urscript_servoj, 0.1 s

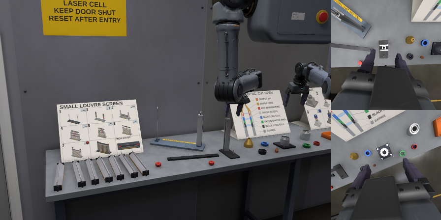R joints -18 -6 19 120 -22 -84 6, 365 -322 267, 28 -6 -96, -6 -100 4, 94. L joints -9 2 -48 104 72 -70 -28, 341 55 229, 32 0 -95, -2 -100 0, 58. Torso joints 741. Base. Camera -1049 706 643, 94 -20 -26, -20 -98 2
servoj([-0.3159, -0.1120, 0.3255, 2.0885, -0.3831, -1.4646, 0.1020]) # right
rq_move(0) # right
servoj([-0.1491, 0.0269, -0.8306, 1.8186, 1.2585, -1.2278, -0.4839]) # left
rq_move(98) # left
set_torso([0.741])
set_base([0.000, 0.000, 0.0000])

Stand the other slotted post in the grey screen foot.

servoj([-0.3161, -0.1124, 0.3264, 2.0888, -0.3835, -1.4648, 0.1012]) # right
servoj([-0.1665, 0.0096, -0.8209, 1.8105, 1.2489, -1.1918, -0.4454]) # left
set_base([0.000, 0.000, -0.0001])
